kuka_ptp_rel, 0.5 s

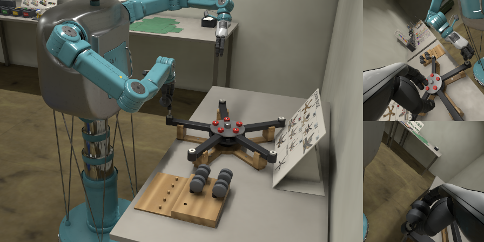R joints 60 5 -84 100 61 -62 0, 287 143 184, -7 -2 -100, -2 100 -1, 42, tips 15 19 124, 23 76 125, 6 76 125. L joints 105 67 -99 86 126 -73 -61, 471 343 366, 0 0 -100, -26 97 0, 36, tips 15 -21 124, 24 -72 125, 6 -72 125. Torso joints 387. Base. Camera 864 -1445 941, -27 85 -46, 95 31 2

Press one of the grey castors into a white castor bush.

R: PTP_REL {A1 -0.22, A2 -0.45, A3 0.32, A4 -2.48, A5 2.26, A6 0.01, A7 -1.33}
R: GRIP(26.6)
L: GRIP(36.1)
